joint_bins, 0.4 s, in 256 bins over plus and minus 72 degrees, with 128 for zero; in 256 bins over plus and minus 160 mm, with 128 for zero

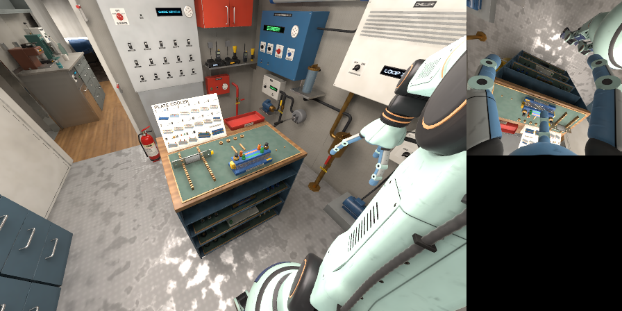R joints 61 3 104 4 71 -153, 203 -346 322, 0 0 -100, 0 100 0, 142, tips 0 -82 147, 71 41 147, -71 41 147. Torso joints 320. Base. Head -23 44. Camera 41 180 687, 67 -29 -69, -40 -92 0

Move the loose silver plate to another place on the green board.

128 127 129 128 128 128 255 128 128 128 128 128 128 128 128 128 128 153 100 129 128 128
